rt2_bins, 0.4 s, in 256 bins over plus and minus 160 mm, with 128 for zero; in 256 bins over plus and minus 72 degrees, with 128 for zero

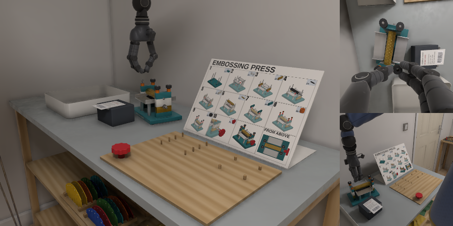R 769 76 213, 0 0 -100, -100 4 0, 13, tips 0 -19 177, 15 18 178, -15 17 178. Base. Camera 107 -975 389, 58 76 -29, 79 -61 0

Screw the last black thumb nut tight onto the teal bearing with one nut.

0 135 158 108 128 128 146 254 128 128 128 128 128 128 128 128 128 128 128 128
